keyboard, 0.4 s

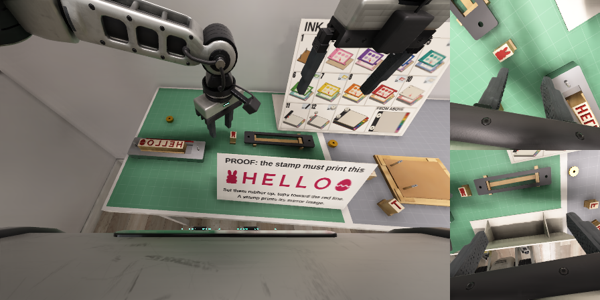R 202 174 241, 0 100 0, 100 0 0, 110. L -13 342 280, 0 100 0, -77 0 -64, 46. Base. Head 0 59. Camera 419, 0 86 52, 100 0 0

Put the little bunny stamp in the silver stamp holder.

L> d13 w3 q15
